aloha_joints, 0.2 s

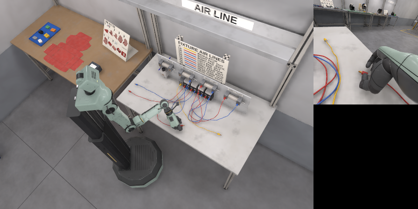R joints -26 2 101 -44 -94 115, 561 54 18, 44 2 -90, 4 -100 0, 12, tips 22 34 129, 23 79 130, 8 52 89, -13 49 80. Torso joints 745. Base. Camera 609 -826 1925, -12 50 -86, 99 -2 -15
[-0.447, 0.042, 1.757, -0.766, -1.646, 2.008, 0.10, 0.022, 0.034, 0.129, 0.023, 0.079, 0.130, 0.008, 0.052, 0.089, -0.013, 0.049, 0.080, 0.745, 0.000, 0.000, 0.000]

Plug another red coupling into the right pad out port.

[-0.449, 0.043, 1.753, -0.767, -1.648, 2.014, 0.10, 0.022, 0.034, 0.129, 0.023, 0.079, 0.130, 0.008, 0.052, 0.089, -0.013, 0.048, 0.079, 0.745, 0.000, 0.000, 0.000]
